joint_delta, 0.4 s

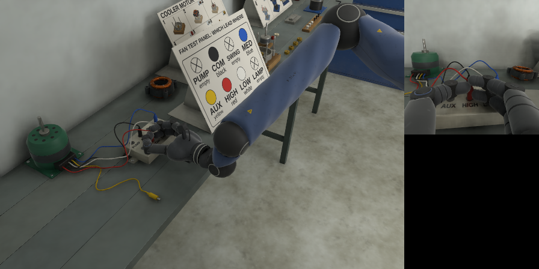R joints 110 29 -126 99 -59 -71 -93, 1045 -264 63, 93 -36 -9, -36 -93 -1, 0, tips 0 -14 159, 15 3 160, -15 11 160. Torso joints 455. Base. Camera 654 476 725, 23 -74 -63, -96 -29 -1

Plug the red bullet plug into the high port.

R499499496499505501498500t500513492i500492495m500489494
